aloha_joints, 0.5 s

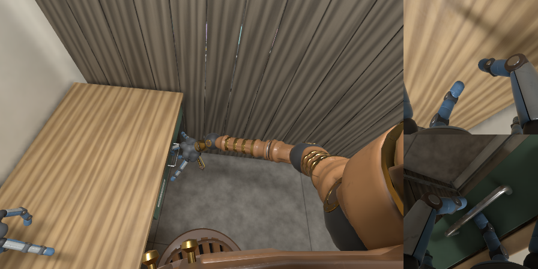R joints 50 42 -114 75 79 -24 -48, 635 -12 728, 28 65 -71, 28 65 71, 24, tips 0 -23 179, 146 0 158, 0 20 178, -144 0 160. L joints 93 111 -142 129 69 -29 0, 343 556 998, 13 -6 -99, -79 60 -14, 44, tips 0 32 179, 146 0 157, 0 -32 179, -146 0 157. Torso joints 508. Base. Head -15 57. Camera 102 -16 1739, 52 -14 -84, -26 -97 0
[1.619, 1.941, -2.483, 2.246, 1.204, -0.500, 0.008, 0.22, 0.000, 0.032, 0.179, 0.146, 0.000, 0.157, 0.000, -0.032, 0.179, -0.146, 0.000, 0.157, 0.879, 0.731, -1.981, 1.311, 1.382, -0.423, -0.835, 0.12, 0.000, -0.023, 0.179, 0.146, 0.000, 0.158, 0.000, 0.020, 0.178, -0.144, 0.000, 0.160, 0.508, 0.000, 0.000, 0.000, -0.261, 0.995]

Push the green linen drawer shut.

[1.618, 1.941, -2.484, 2.245, 1.206, -0.499, 0.006, 0.22, 0.000, 0.031, 0.179, 0.146, 0.000, 0.158, 0.000, -0.031, 0.179, -0.146, 0.000, 0.157, 0.875, 0.728, -1.976, 1.308, 1.385, -0.425, -0.839, 0.15, 0.000, -0.023, 0.179, 0.146, 0.000, 0.157, 0.000, 0.025, 0.179, -0.147, 0.000, 0.156, 0.508, 0.000, 0.000, 0.000, -0.262, 0.995]
